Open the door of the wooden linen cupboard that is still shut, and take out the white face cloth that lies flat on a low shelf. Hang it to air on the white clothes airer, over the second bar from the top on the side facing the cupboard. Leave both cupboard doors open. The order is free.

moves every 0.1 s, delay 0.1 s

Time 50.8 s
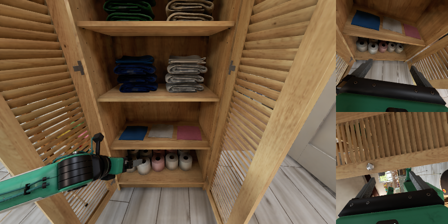C526 R609519310404501527501600501099e661561213 L460605345532562572595480476110e355592282 E500526

hold
hold
Le503511499
L500499499e508525499
Le512534498
Le514537498
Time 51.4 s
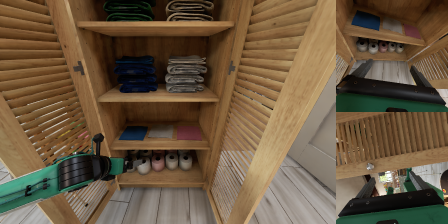C526 R609519310404501527501600501099e661561213 L460605344532562572595480475110e358601281 E500526

Le517538497
Le520539497
Le523540497
Le527542497
Le531542497
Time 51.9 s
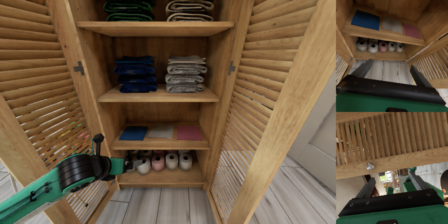C526 R609519310404501527501600501099e661561212 L460605344532562571595480475110e366617280 E500526

Le534541497
Le538539496
Le541537496
Le544535496
Le547533497
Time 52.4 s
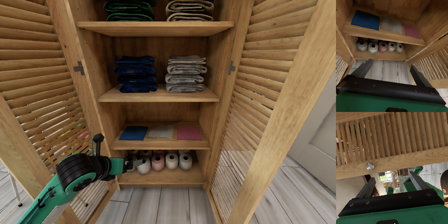C526 R609519310404501527501600501099e661561212 L460605344532562571595480475110e389641277 E500526

L499499500e550530497
Le552526497
Le553522497
Le546516497
hold
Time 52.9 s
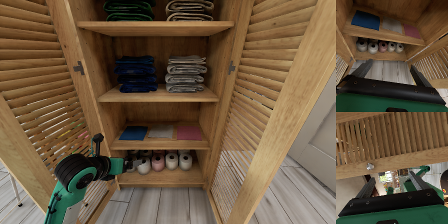C526 R609519310404501527501600501099e661561213 L460605345532562571595480475110e415654275 E500526

hold
hold
hold
L502500504
L505502509499500501495
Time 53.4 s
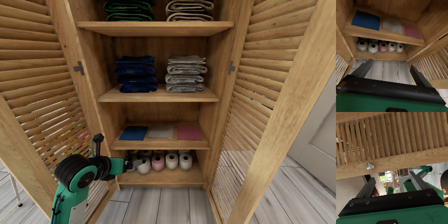C526 R609519310404501527501600501099e661561213 L460605345532562572595480475110e416654275 E500526

L508504516499499503500
L510505521498499504489
L512506528498499504500
L514507532497499504495
L515507534497499505500
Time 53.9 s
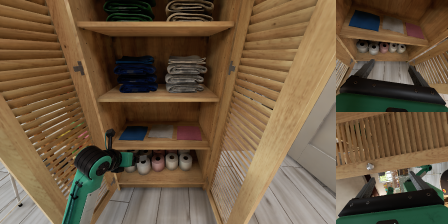C526 R609519310404501527501600501099e661561212 L465608356527566570596485477094e420651284 E500526

L516507535497498505494
L516508535497498505500
L515508534497499505495
L515508534498499505500
L515508534498499505496
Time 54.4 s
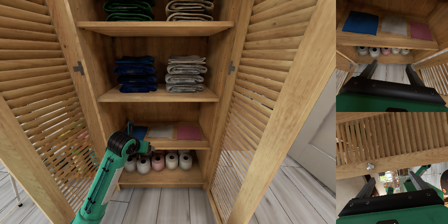C526 R609519310404501527501600501099e661561212 L474613375518573566598493481083e426644295 E500526

L513507531498499505500
L511505525498499504500
L509503518
L506502512499500501500
L502501506
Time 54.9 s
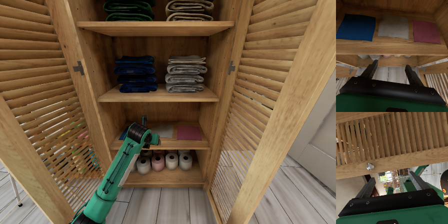C526 R609519310404501527501600501099e661561212 L480616388512576564598499482079e431638302 E500526

L500500502500500501503
hold
L500498499500500500495
hold
hold
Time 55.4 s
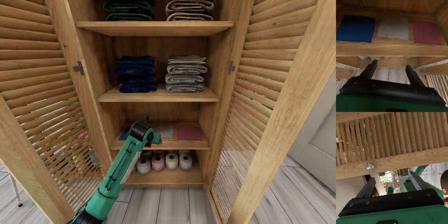C526 R609519310404501527501600501099e661561212 L480616389511577563598500482077e431637302 E500526

hold
L500500505500499500500
L502501511499498500496
L503503517498498500500
L504504522497498500496
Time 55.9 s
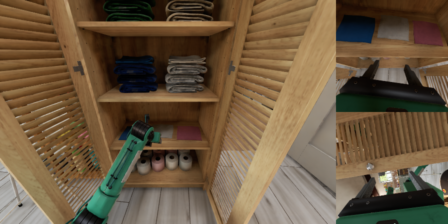C526 R609519310404501527501600501099e661561212 L481617393510577562599500484073e433635304 E500526

L505507528497497500500
L507509532496497500497
L506511535496497500500
L505512535496497500497
L504513535497497501500
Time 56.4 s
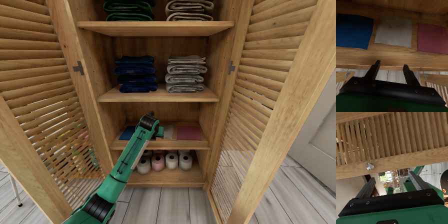C526 R609519310404501527501600501099e661561212 L484622409507582557599499489063e440626312 E500526

L504514535497498501500
L504515534497499500500
L503516533497499500500
L502515528498499500500
L501513522499499500503
